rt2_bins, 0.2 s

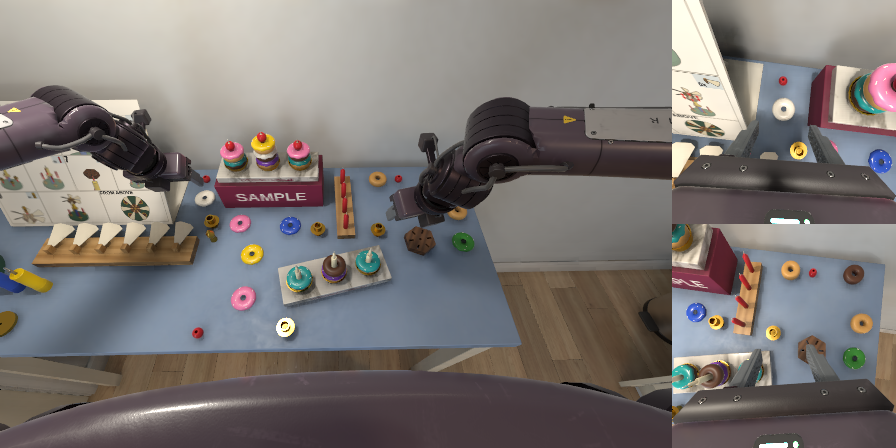R 475 -162 153, 41 9 -91, 22 -98 0, 62. L 601 345 123, 43 0 -90, 2 -100 1, 70. Base. Head -2 56. Camera 127 -2 636, 55 -2 -83, -4 -100 0

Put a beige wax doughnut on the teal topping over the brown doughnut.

0 143 100 126 128 127 127 98 128 128 128 128 128 128 93 128 128 128 128 128
